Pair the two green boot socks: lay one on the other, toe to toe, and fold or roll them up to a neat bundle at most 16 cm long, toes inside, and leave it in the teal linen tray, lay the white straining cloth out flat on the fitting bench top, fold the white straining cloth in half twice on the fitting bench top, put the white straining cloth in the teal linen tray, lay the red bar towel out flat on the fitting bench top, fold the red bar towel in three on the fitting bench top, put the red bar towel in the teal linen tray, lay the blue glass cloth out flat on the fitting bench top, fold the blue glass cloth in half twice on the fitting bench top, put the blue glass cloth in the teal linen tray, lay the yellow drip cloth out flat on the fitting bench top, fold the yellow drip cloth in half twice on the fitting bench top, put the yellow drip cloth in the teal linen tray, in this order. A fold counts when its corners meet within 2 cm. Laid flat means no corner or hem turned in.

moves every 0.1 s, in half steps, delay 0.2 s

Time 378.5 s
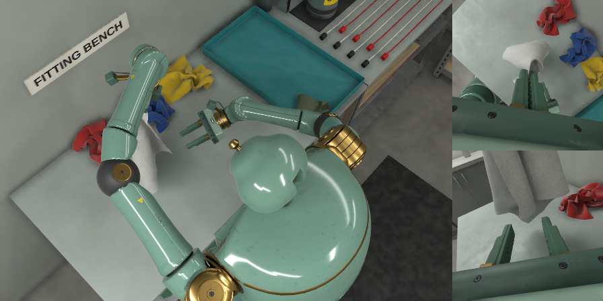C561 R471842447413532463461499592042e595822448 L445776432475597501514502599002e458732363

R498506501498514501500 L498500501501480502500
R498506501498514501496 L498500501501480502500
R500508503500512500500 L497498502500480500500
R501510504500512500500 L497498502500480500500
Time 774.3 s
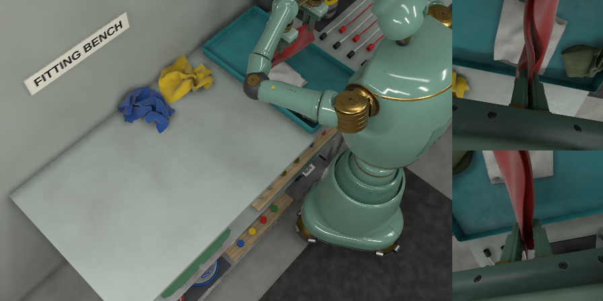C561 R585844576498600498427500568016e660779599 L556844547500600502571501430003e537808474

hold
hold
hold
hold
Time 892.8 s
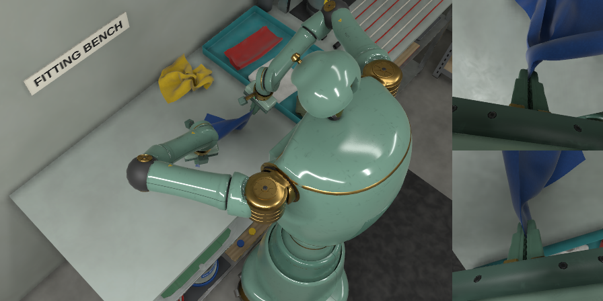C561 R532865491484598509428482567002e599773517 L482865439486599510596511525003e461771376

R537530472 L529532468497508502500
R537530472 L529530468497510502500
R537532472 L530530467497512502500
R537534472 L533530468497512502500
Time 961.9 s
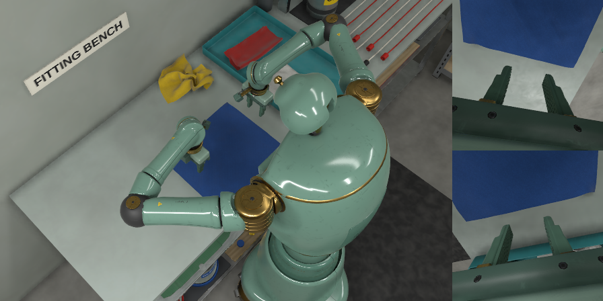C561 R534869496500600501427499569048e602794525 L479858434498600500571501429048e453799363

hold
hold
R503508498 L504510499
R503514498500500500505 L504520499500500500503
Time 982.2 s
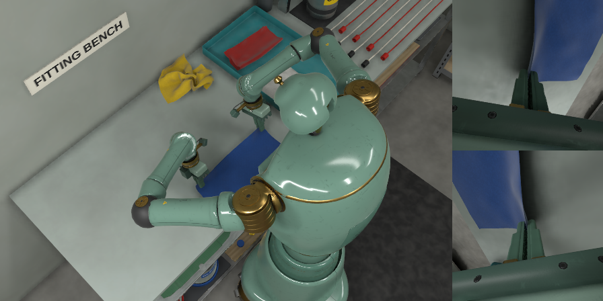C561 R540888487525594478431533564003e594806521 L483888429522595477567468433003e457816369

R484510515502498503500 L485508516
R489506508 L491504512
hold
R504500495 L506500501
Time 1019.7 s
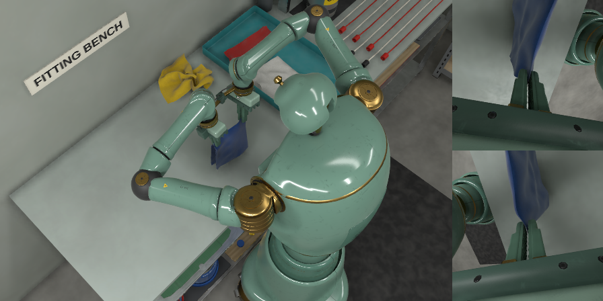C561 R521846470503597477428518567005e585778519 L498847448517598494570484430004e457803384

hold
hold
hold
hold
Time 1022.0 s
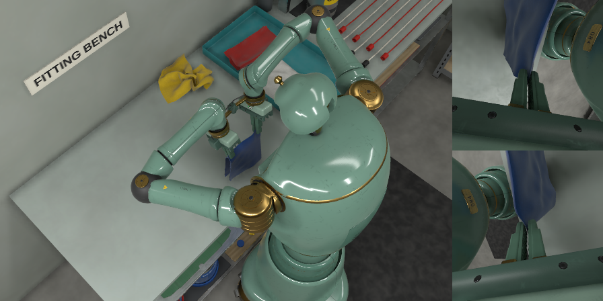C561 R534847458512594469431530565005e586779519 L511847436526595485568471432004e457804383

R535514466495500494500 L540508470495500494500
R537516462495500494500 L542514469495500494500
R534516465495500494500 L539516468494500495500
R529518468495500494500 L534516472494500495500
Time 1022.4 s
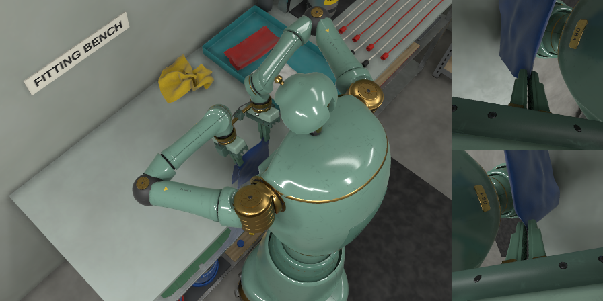C561 R541849451516592465432536564005e586781519 L518849429530593481566465433004e458807382

R518518481496500495500 L524518482495500496500
R507520492498500497500 L511520494496500498500
R492524509 L494520512
R480526520 L481520524499500498500
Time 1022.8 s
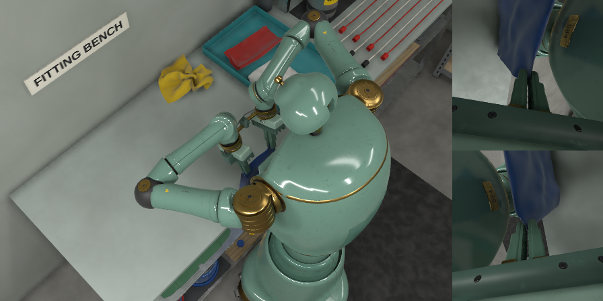C561 R545852447519590461434541562005e585784519 L523852424533592477565460435004e458811382

R474524525 L474522529
R474522525 L474522529
R475520524 L476520528e508520514
R477520522 L478518527
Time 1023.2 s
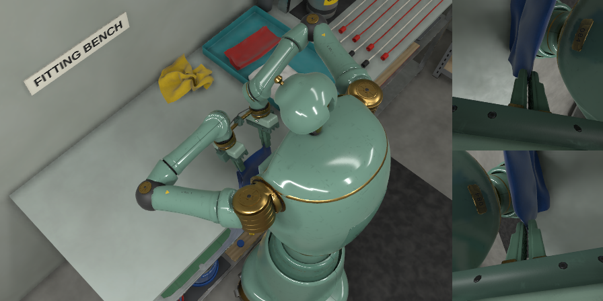C561 R541857452520590461434542562005e585788520 L518857429535591476564459435004e459814381

R478518524 L478516527
R478518524 L478516527
R480516520 L480514523
R482514516 L482512519
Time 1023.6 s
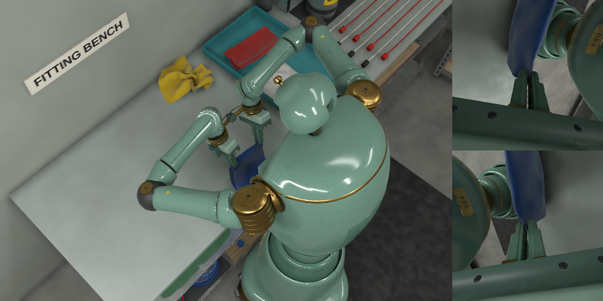C561 R535860457520590461434542562005e584791520 L512860435535591476564459435004e459816382

R485510514 L486510515
R490508510 L491508512
L498504507
hold
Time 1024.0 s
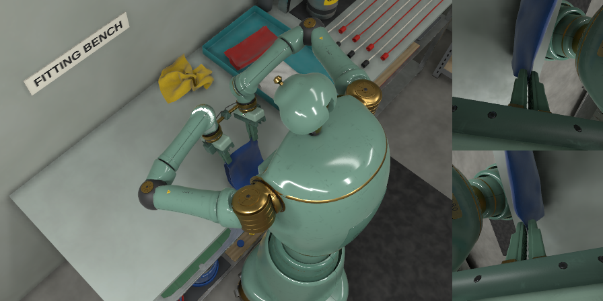C561 R531863461520590461434542562005e583793519 L508863439535591476564459435004e460816383

hold
hold
R502502499
R500504500 L503504500501500502500
R497508502 L498508504
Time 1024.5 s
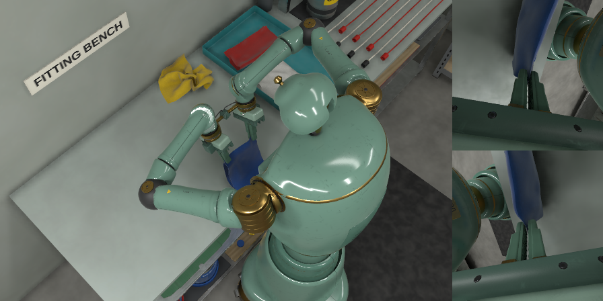C561 R531863462520590461434541562005e583793519 L507863440535591477564459435004e460816383

R492514506501500502500 L495514506
R487520510 L493520510502500503500
R485524514502500503500 L490526513
R485524516504500502500 L486528515502500503500
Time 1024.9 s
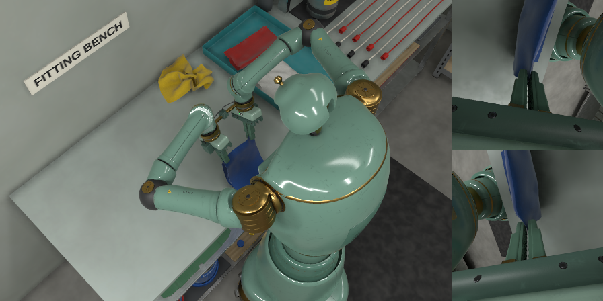C561 R529865463519590461433541562005e583794519 L506865441534591477564460435004e460817383

R483526518504500502500 L485528516501500504500
R484528515504500502500 L483526518504500505500e523526528
R485528514 L485526516504500505500
R486528515502500503500 L487528512504500505500
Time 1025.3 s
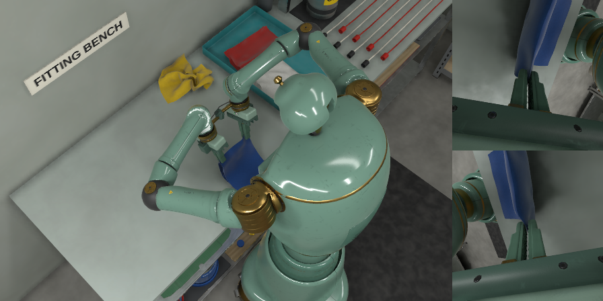C561 R524870467518591462433539563005e581797518 L502871445532592478565462434004e462820384

R486530515504500505500 L486526515
R484530515 L484526519502500503500
R485530514504500502500 L483524520505502504500
R488530514504498502500 L483524518505502504500
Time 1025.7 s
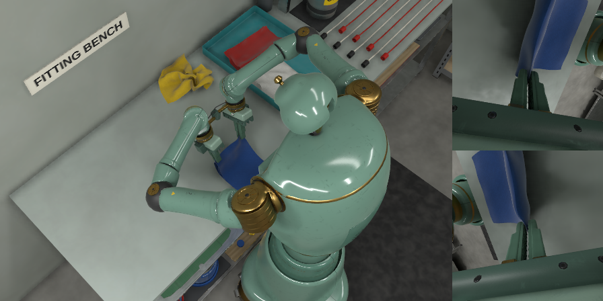C561 R520876471516592464432537563005e580801517 L498876448530593480566464434004e464824385

R490528513502498503500 L486524518505502504500
R490526510502498503500 L489522518505502504500
R489524508502496503500 L489522518505502504500
R488524504502496503500 L492522519505502504500
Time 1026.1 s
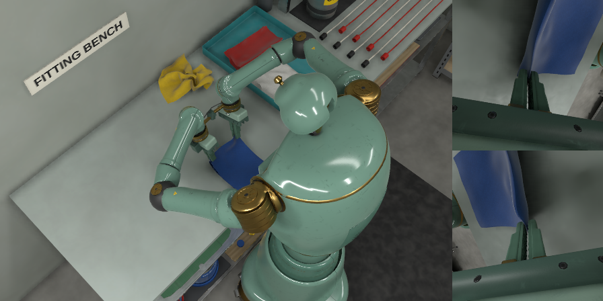C561 R516882475515593465432535564005e578805515 L493882453529594482566467433004e466827386

R490522503502496503500 L494522519505504504500
R490520500502494503500 L497518520506504505500
R494516495 L500512517
R500510490500494503500e462522469 L504504512507504502500
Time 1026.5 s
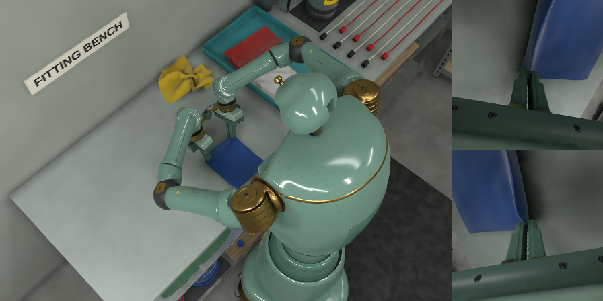C561 R512888480513593467431533565005e576808514 L489888457527595483567469432004e469830388

R505506484500494503500 L509498508
L514496505506506501500
hold
R512496476
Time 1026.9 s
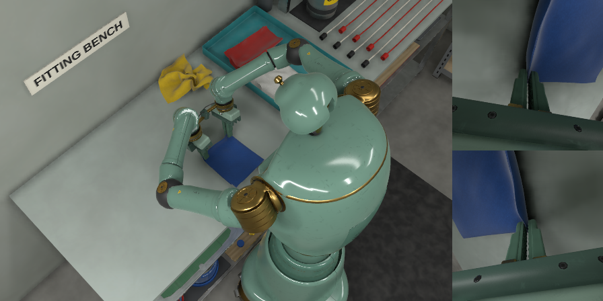C561 R509891482512594468431531565005e574809512 L487891459526595485568471433005e470831390

hold
R512496476501492502515 L517490502507506502505
R510496477502492503504 L515488506508506504500
R508494481505494506516 L512488509510506507522
R504494485508494511500 L507488512513506510500
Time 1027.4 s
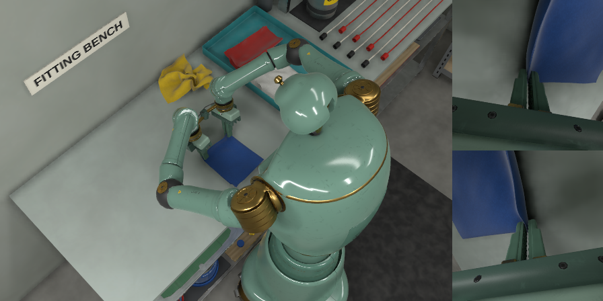C561 R509891482511594469431530565010e574809512 L487891459526596485568472432005e470831390

R502492489511494512513 L505488514514506512520
R500492490511496512500 L504486515515504514500
R498492494511496512503 L502486516516504511500
R496492495508496511500 L499486516514504509500
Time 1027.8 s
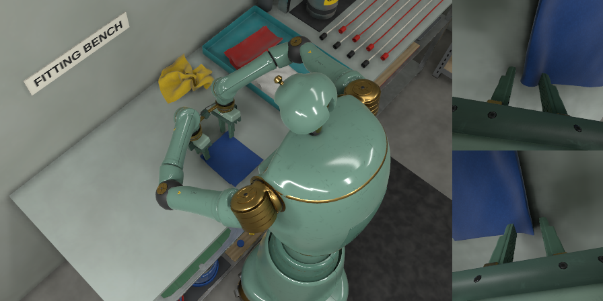C561 R508890483505597475429521567036e575807513 L485890461519598491569480431036e470831389

R498494494507494510500 L500488513512504509504
R500496493505496506500 L506488511509504508500
R504496492502496503500
R506496488501496502500 L512492503
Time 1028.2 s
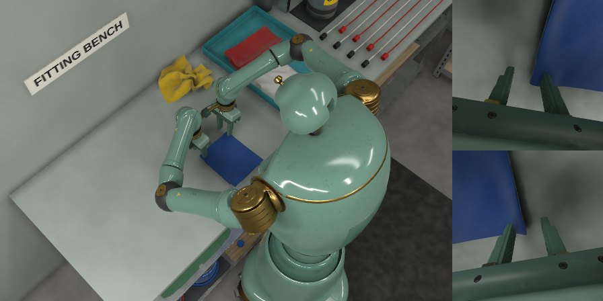C561 R505889486497598482428511568039e576806514 L482889464512599499570491430040e470832388

R508498484501496502504
hold
hold
R509498486499496498497
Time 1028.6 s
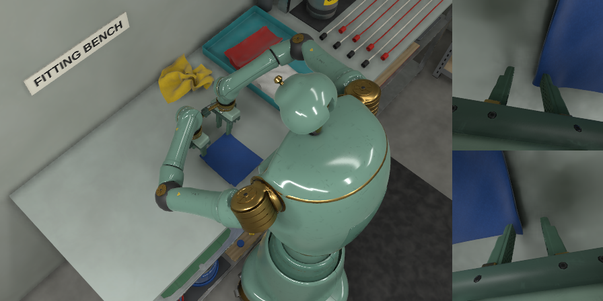C561 R504889486496599484427508568039e577806514 L481889465510600500571493430040e470832388

hold
hold
hold
hold
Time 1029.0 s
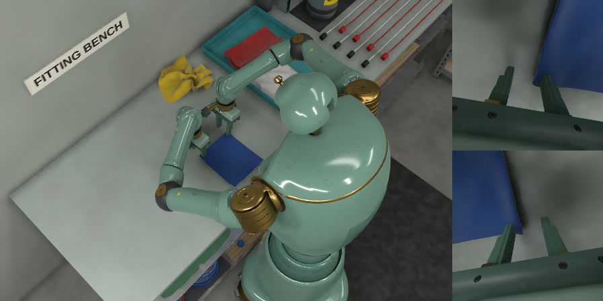C561 R505889487496599483428509568040e577806514 L481889465510599500571493430040e470832388

hold
R510500483
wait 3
R508490484500496500504 L516482501503504500504
R508480484 L516474501
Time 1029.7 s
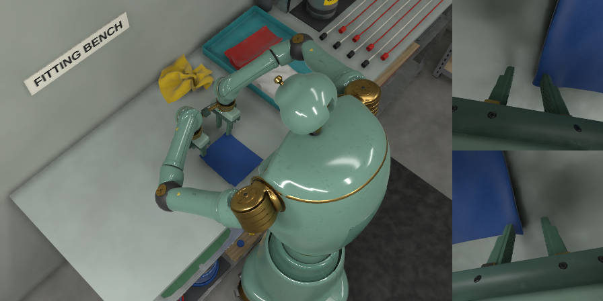C561 R505889486496599483428509568040e577806514 L481889465510599500571493430040e470832388

R508472484 L514466499
R511466484500496500504 L518460497504504499503
R511462484 L521456494
R512460483500496500503 L524454492503504500504
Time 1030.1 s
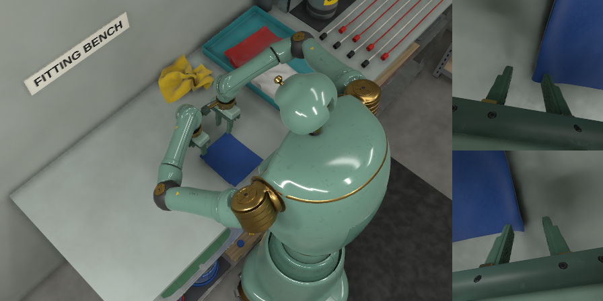C561 R505885487496599484428508569048e577804515 L481885465510599500571493430047e469830388

R516462481500496497500 L525456486502504499500
R522466479499496496503 L527458482499504498503
R526468475 L527460480499502498500
R531468474499496496504 L529464478499502498503
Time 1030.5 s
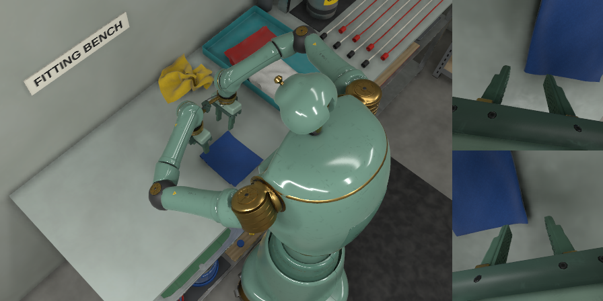C561 R506877486497599484428509569054e578799516 L484877462511599500571492430054e466826386

R534468472 L529464476
R536472471499498496503 L530466473499502498503
R537474472e488494494 L528470471498502497500
R535478474499498496500 L526476471
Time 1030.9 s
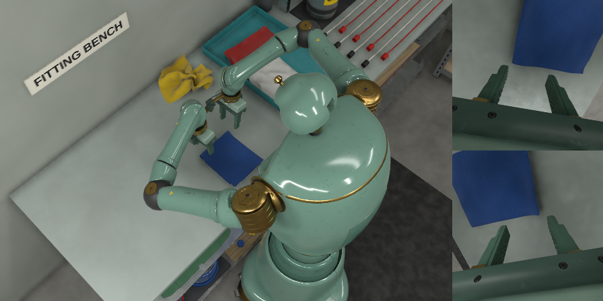C561 R511870483499599484428510568061e580794518 L487870457512599499571491430060e463821385

R529484478 L519482476e507506512
R524490485 L515486484
R514494492 L510492493497500500500
R508498497502500499504 L506496498497500500505
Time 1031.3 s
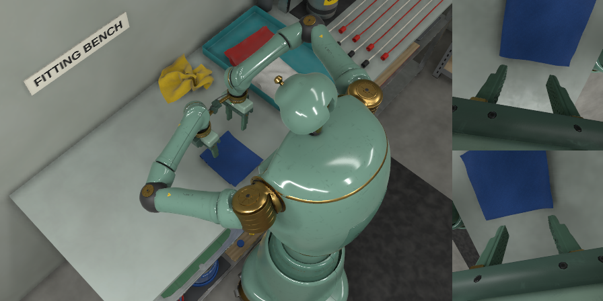C561 R517865478501599483428512568061e582789519 L491866452513599498570489430060e461818382

L504500499500500500500
hold
R503502498500500500497 L504500499500500500497
hold
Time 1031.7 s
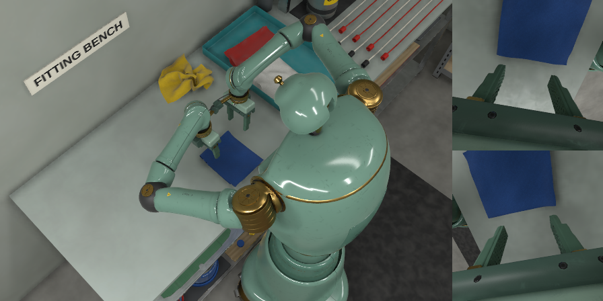C561 R518865478501599483428513568065e583788519 L492865451514599497570488430065e460818382

hold
R500500497
hold
L503500500501500502500
R500508497 L501504504501500502503
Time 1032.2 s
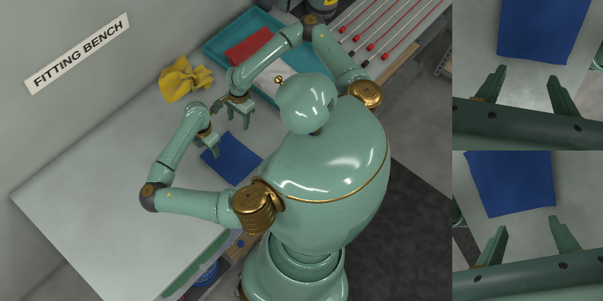C561 R518865478501598483428513568062e583788519 L492865451514599497570488430062e460818381

R496516498501500502503 L500510510501500502500
R490524500 L498522517502500503497
R487528500504500502497 L496530521
R484534499505500504500 L497534520505500504496
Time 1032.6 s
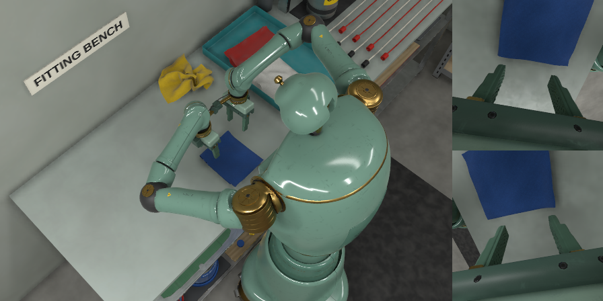C561 R517866478501599483428512568064e582789519 L491866452514599497570488430065e461819382

R484540499504500505497 L497536520
R486542501502500503497 L497536520505500504500
R487542502502500503497 L497536520505500504500
R490540500504500505497 L496538515505500504500
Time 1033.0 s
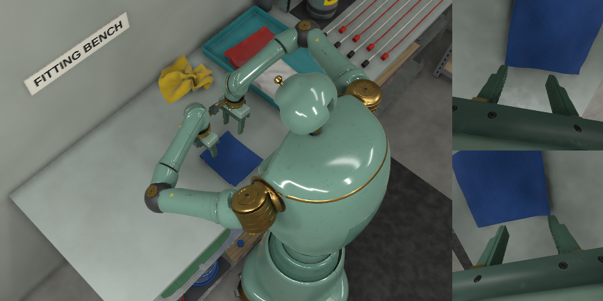C561 R513873479499599485427510568060e579794517 L490874457512599499570491430058e464824384

R494538499 L498538511505500504497
R497536502502500503500 L500534507504500505507
R497534502502500503500 L501532504
R501528502 L501526502502500503500
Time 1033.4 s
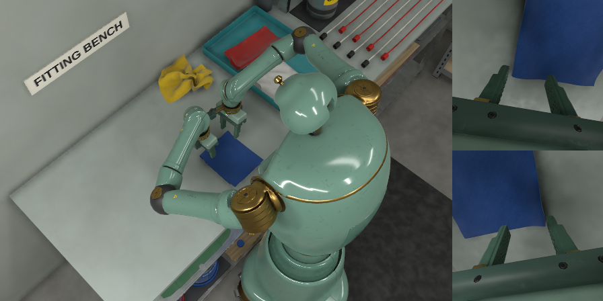C561 R510882479497599486427508568055e577800516 L489882461510599503570494429055e467830384

R504520499 L503520500
R506512498
R505504496
L506498498
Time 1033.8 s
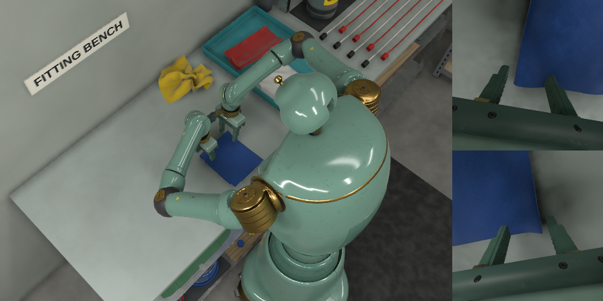C561 R509888480496599486427506568055e577804515 L488888461509600504570496429055e469833384

hold
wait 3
L503496500
hold
hold
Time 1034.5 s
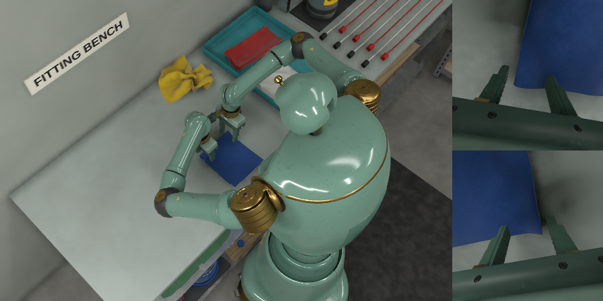C561 R509888480496599486427506568055e577804515 L488889461509600504571496429055e469833384

hold
R505502496 L507500500
R505506496 L509504498
R504510495 L508508497
R505512494 L506508498
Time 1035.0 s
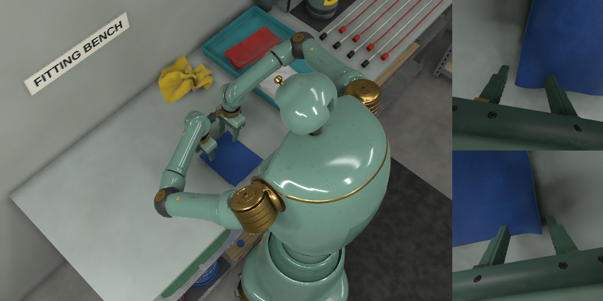C561 R509888480496599486427506568055e577804515 L488889461509600504571496429055e469833384

R506512495 L504510499
R506512495501500502500 L506510498
R506512495 L508508497500500500500
R508512497 L508506497
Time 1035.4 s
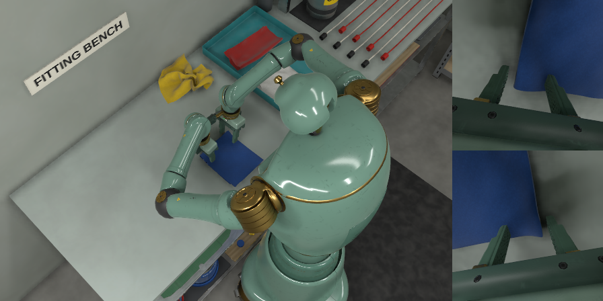C561 R509891480496599487427506568055e577806514 L488891461509600504571496429055e470834384

R506510498 L506506498
R505510496 L506506498502502499500
R505500496 L506496498500502500500
L504496499
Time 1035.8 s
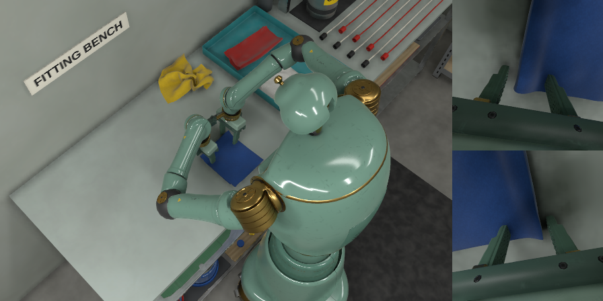C561 R509893480495599487427506569055e577808514 L488893461509600503571496430055e470835383

R505500494 L504498502501500502500
hold
L506498498
hold
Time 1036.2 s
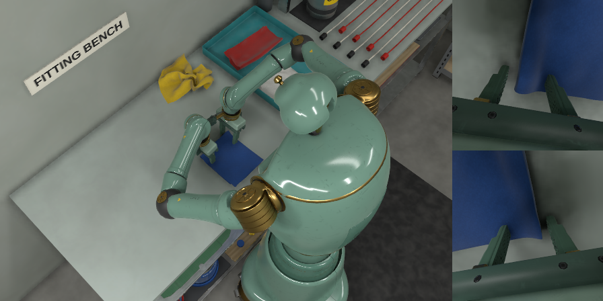C561 R509893481495599487428505569055e577807514 L488893461509600503571496429055e470835383

hold
R505502496
R504504495 L506500498
hold
R505506494 L506500501
R505504494
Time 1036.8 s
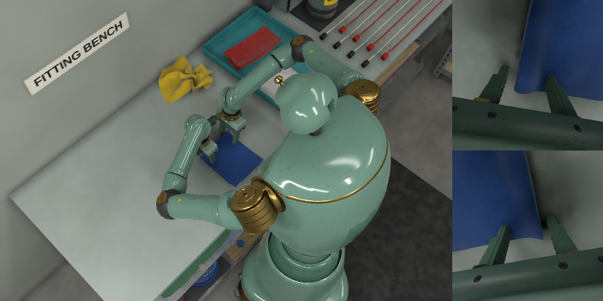C561 R509893480495599487428505569055e577808514 L488893461509600504571496430055e470835383

L504502499
L504502499
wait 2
L504500499500502500500
R505504496501498502500 L504500499499502498500
R505504496504498502500 L506502501
hold
